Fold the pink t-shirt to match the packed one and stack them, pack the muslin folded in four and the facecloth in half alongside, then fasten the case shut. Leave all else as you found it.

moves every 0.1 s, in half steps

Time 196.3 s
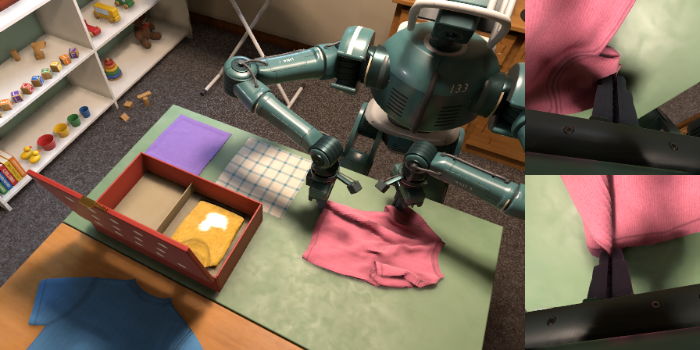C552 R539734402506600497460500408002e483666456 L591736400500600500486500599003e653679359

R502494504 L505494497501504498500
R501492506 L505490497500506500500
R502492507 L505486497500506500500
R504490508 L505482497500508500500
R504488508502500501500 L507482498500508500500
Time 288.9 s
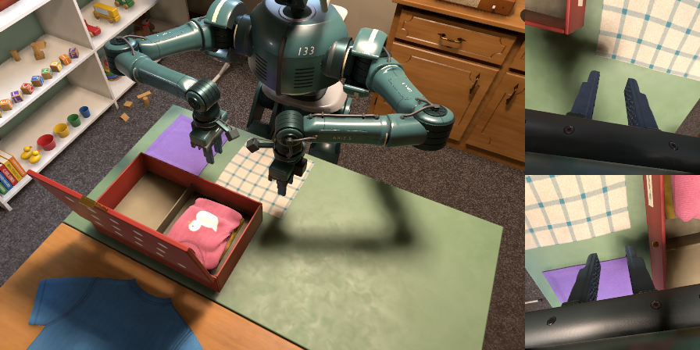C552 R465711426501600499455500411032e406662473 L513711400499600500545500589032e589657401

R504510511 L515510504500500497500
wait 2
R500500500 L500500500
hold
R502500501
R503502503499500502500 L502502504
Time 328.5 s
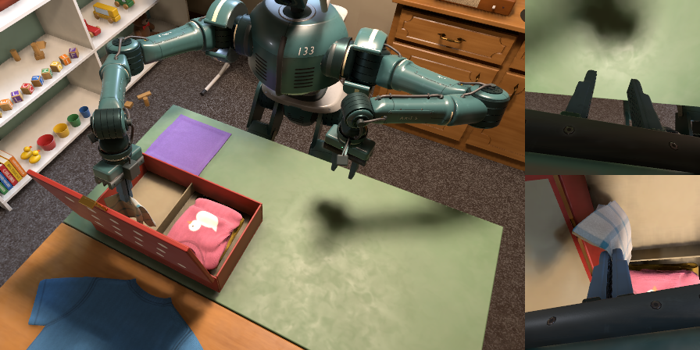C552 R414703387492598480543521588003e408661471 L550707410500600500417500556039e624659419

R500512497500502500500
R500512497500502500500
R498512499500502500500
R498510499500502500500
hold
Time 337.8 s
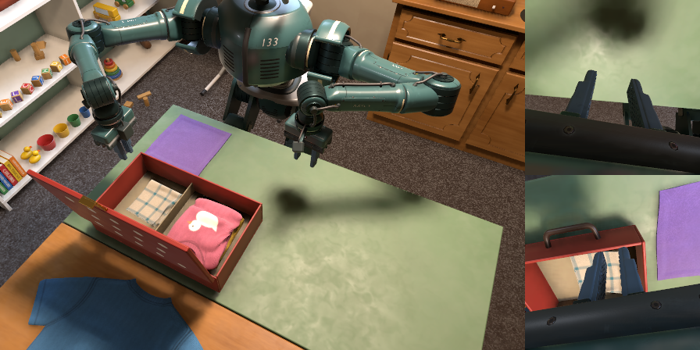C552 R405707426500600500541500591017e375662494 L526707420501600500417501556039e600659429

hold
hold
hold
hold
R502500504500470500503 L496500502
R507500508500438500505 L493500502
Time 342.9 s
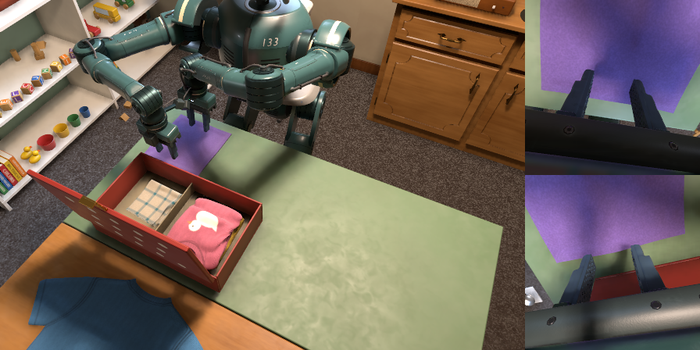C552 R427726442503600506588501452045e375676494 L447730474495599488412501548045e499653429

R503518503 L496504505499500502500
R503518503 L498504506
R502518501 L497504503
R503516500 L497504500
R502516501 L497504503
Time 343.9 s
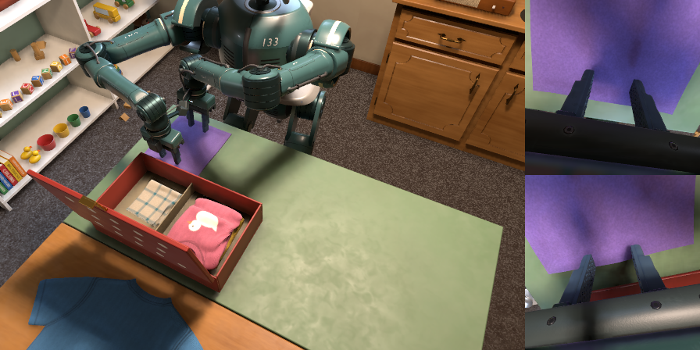C552 R428732443503600506588501452045e375679494 L446732475495599488412501548045e498654430

R499518504 L499516502
R499516502 L500514500
R500512500 L500512500
R500510500 L500510500
R500508500 L500508500
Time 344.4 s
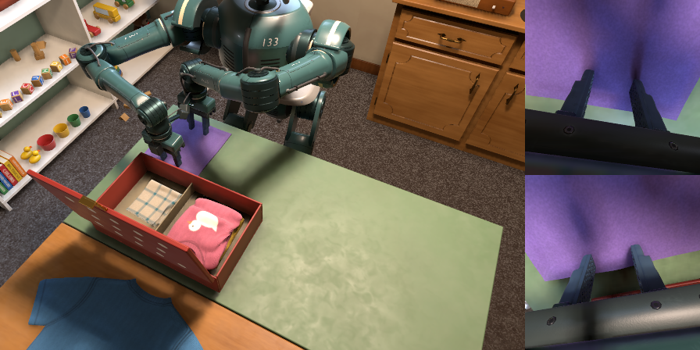C552 R428736443503600506588501452045e375681495 L446736475494599488412501548045e497656430

R500506500500500500497 L500506500500500500497
R500506500 L500506500
R500506500
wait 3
R500506500500500500503
hold
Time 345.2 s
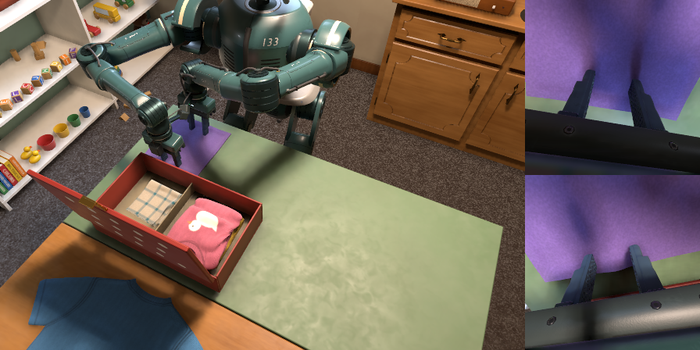C552 R428736443503600506588500452044e375682495 L446736475494599488412501548042e497656430

hold
R499504502502500501494 L500504500500500500497
R499504502502500501490 L500504500500500500490
hold
hold
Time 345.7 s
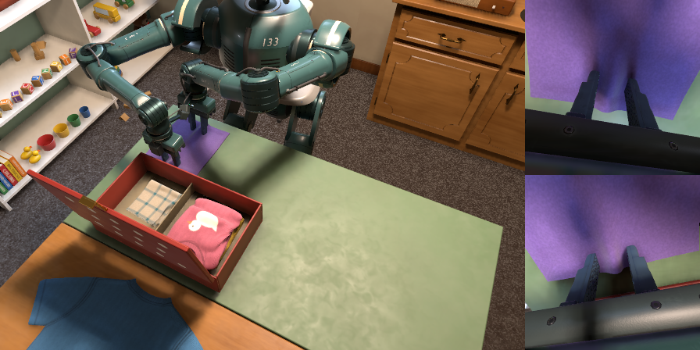C552 R428736443502600506588501452035e375681495 L446736475494599488412501548032e497656430

R500504500 L501504498498500499503
R500504500500500500493 L501504498498500499497
L501504498500500500500
hold
hold
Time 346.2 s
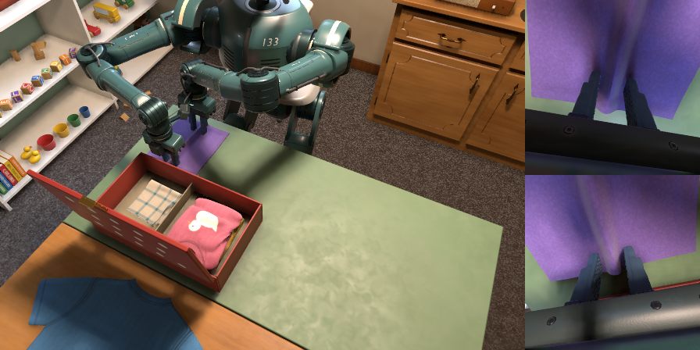C552 R428736443503600506588500452028e375681495 L446736475494599487412501548030e497656430

R499504502501500498496 L500504500500500500493
hold
hold
R500504500502500501500
R500504500502500501494 L501504498500500500496
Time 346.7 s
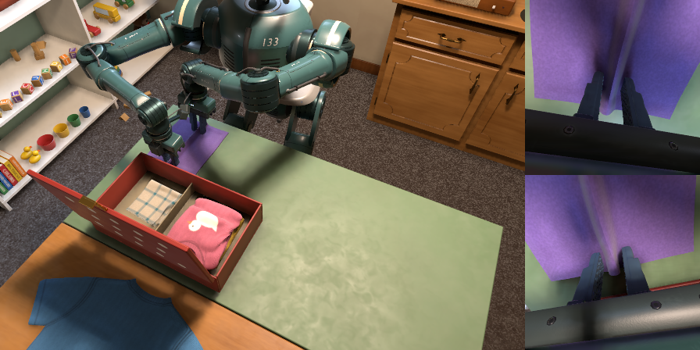C552 R428736443503600506588500452024e375682495 L446736475494599487412501548023e497656430

hold
hold
hold
R497504500500500500495 L500504500498500499494
hold
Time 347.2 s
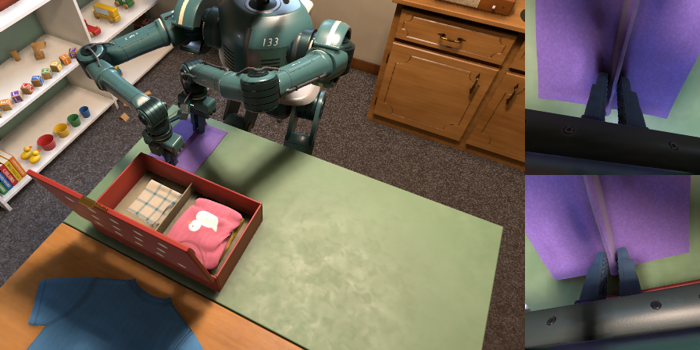C552 R428736443503600506588500452014e375681495 L446736475494599487412501548013e497656430

hold
hold
R500504500500500500496 L500504500501500498496
hold
hold
hold
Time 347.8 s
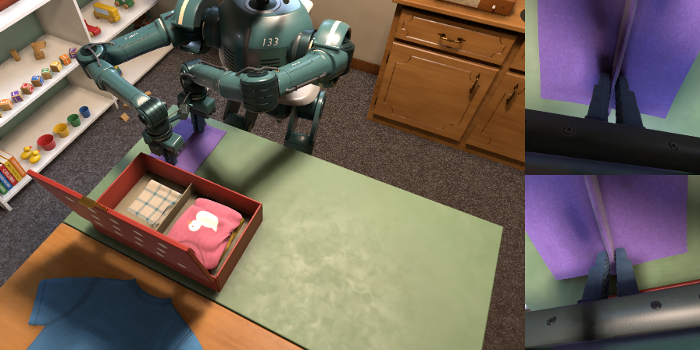C552 R428736443503600506588500452010e375682495 L446736475494599487412501548009e496656430

R499504502502500501495 L501502498500500500495
R499502502502500501495 L501502498500500500495
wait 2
R500504500
R500504500500500500490
hold
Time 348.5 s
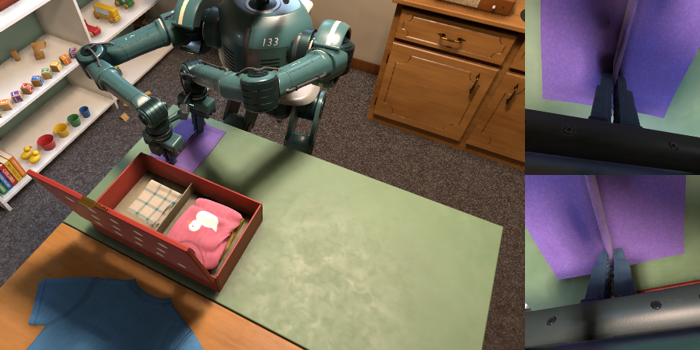C552 R428736443502600506588501452005e375681495 L446736475494599487412501548005e497656430

hold
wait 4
R500498500 L500498500
R500492500e498486499 L500492500
R500488500e498486499 L501488498e503484503
R498484499 L501484498e504484501
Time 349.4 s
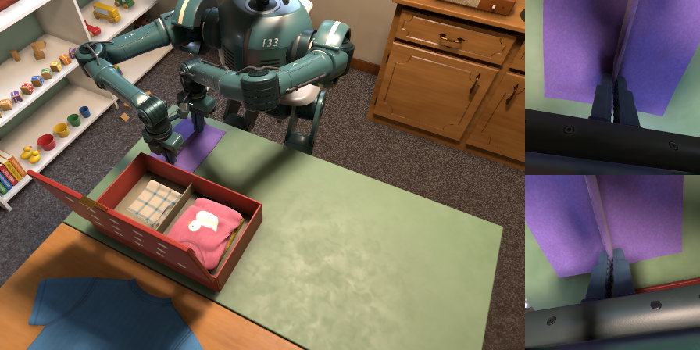C552 R428735443502600506588501452005e375680494 L446734475494599487412501548005e497655431

R498480499 L500480500
R498478499 L500478500
R500474500 L498474499
R500470500 L498472499
R500466497 L500468497
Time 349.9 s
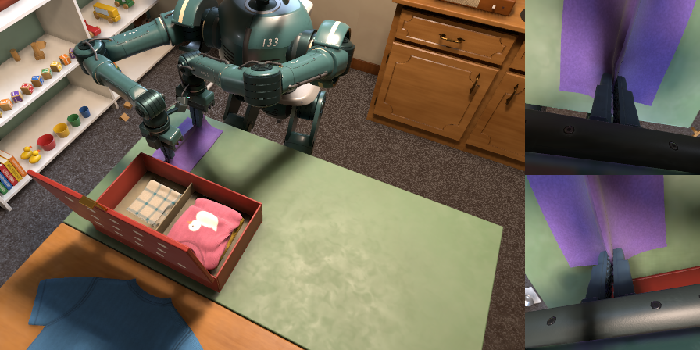C552 R428728443502600506588501452005e375677494 L446728475494599487412501548005e498652430

R500464497 L500464497
R500460497 L498460496
R498458496 L497456497
R497454497498502499500 L498454496499500502500
R498454496 L498454496
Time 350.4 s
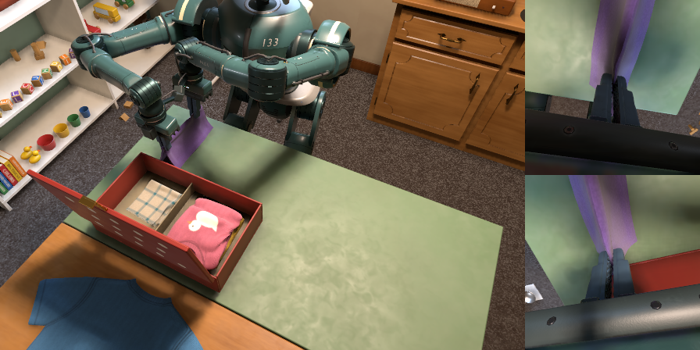C552 R428717442503600506588500452005e375672494 L445717474494599487412501548005e501647430

R497452495497500500500 L497454495497500503500
R498452493 L495452493
R497454495497500500500 L498454493499500502500e512474504
R497458495497500500500 L496456492499500502500
R496460492497500500500e500470503 L495462493497500503500
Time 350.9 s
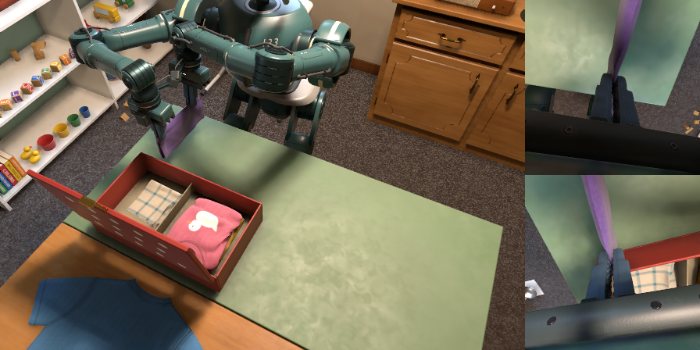C552 R427705441503600503588499452005e376667493 L444704472492599486412500548005e504641430

R496464492496500499500e503462503 L496464492
R496468492e502470504 L496468492497500503500
R496472492497500500500e502476504 L495470491
R496474492497498500500e503486500 L495474491497500500500
R496476492 L496478492499498502500
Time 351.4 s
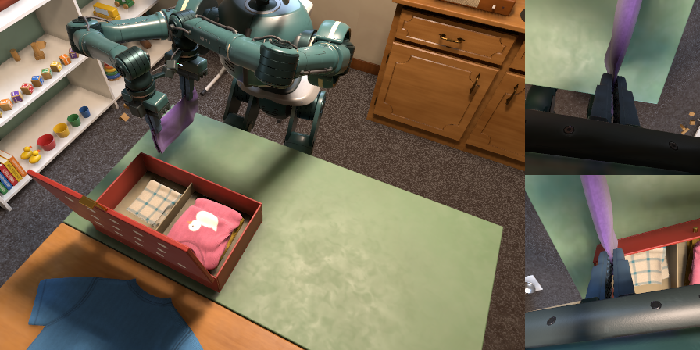C552 R426696439503600500588498452005e376660493 L443695470490598484412499548005e506637431

R496482492498500499500 L495482493499500502500
R498486493 L495486493499500502500
R497488495497500500500 L497488495
R497488495e502482504 L498488496499500502500
hold
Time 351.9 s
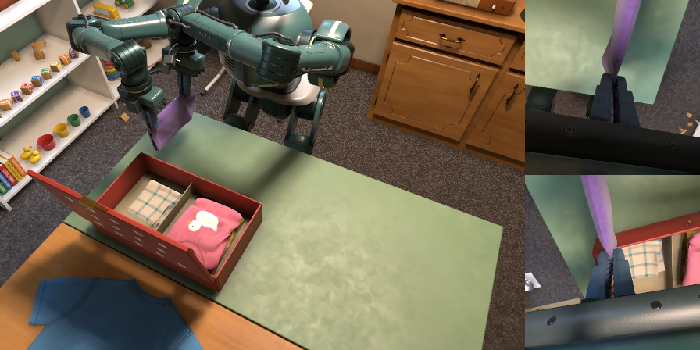C552 R425692437503600499588497452005e377657493 L442691468489598483412498548005e507636431

hold
L498500499
R500500500
hold
hold
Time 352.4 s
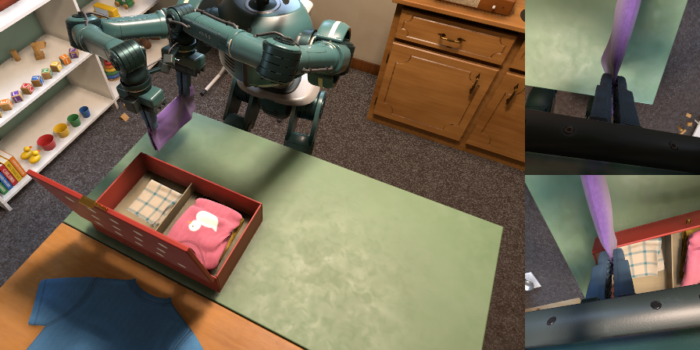C552 R425692437503600498588497452005e377656494 L442691468488598483412498548005e507635431

hold
hold
R498498496 L498498496
R495496491497500500500 L495496491499498502500
R493496487 L493496487497498503500
R493496487 L491496485497500503500
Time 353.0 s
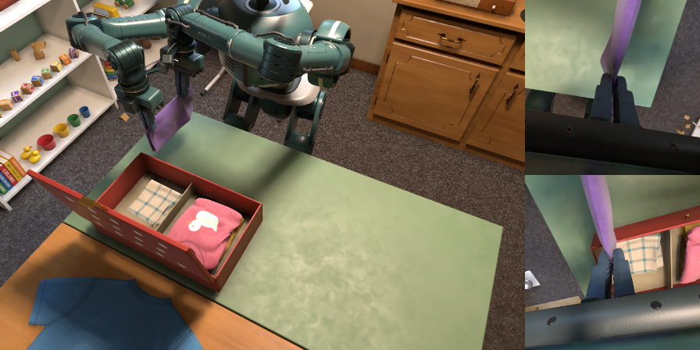C552 R424691435503600497588496452005e377656493 L441690466487597481412497547005e508635431

R493494484499500502500 L490494484497500503500
R489494481496500502500 L489494481497500503500
R488494477496500502500 L489494478496500505500
R488494477496500502500 L486494476496500505500
R486496473496500502500 L484496472496498505500
